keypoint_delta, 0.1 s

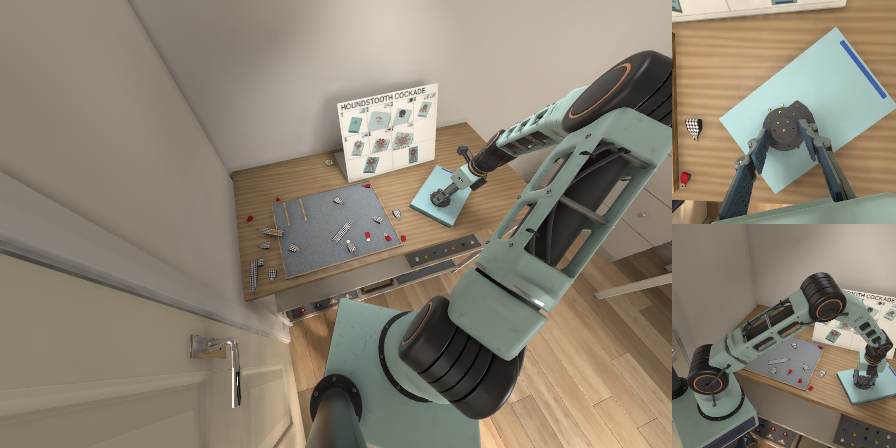R 413 677 533, -11 98 18, 85 0 53, 51. Base. Camera 730, 0 86 52, 100 0 0

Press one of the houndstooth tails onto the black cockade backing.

R500494500 B500500500
